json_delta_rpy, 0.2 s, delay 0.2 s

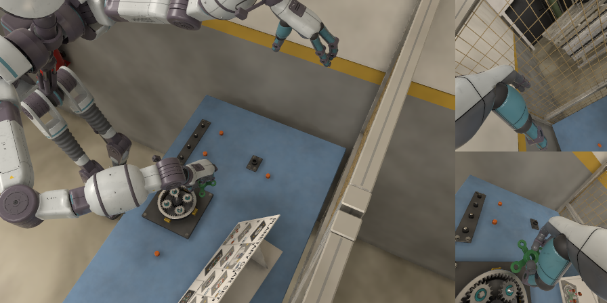R 753 -39 100, 1 1 -100, 34 94 2, 15, tips 24 33 133, 26 81 135, 9 56 79. L 952 189 669, 7 17 -98, -98 -15 -10, 119, tips 21 14 152, 30 -130 154, 6 -130 154. Camera 1253 -597 1458, -31 45 -84, 83 56 -1

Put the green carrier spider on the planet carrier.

{"right": {"position": {"x": -16.4, "y": -27.8, "z": 0.6}, "rotation": {"roll": -0.1, "pitch": -0.2, "yaw": 4.3}, "grip": 0.00}, "left": {"position": {"x": -0.1, "y": -0.2, "z": 0.0}}}
